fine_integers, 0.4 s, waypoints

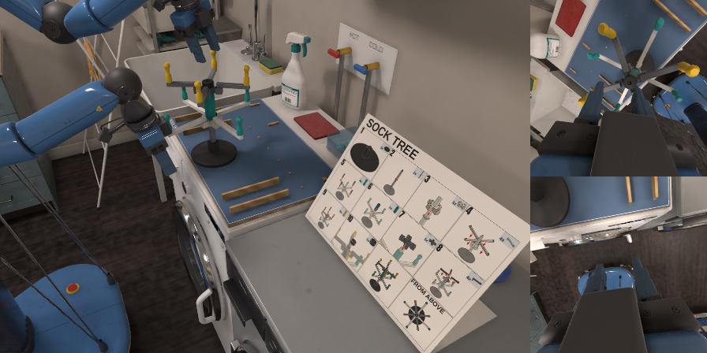R 458 -230 993, 26 0 -97, 0 -100 0, 44. L 639 -67 1184, 29 0 -96, -86 -43 -27, 46. Base. Camera 319 -1041 1570, 35 70 -62, 89 -45 0
45754,-23000,99300,-31130,-28,-4083,4369,63942,-6723,118362,-24987,15823,-3714,4578,0,0,0

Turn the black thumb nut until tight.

45669,-22996,99355,-31129,-28,-4095,4369,63788,-6741,118411,-24983,15824,-3719,4578,-9,1,-1
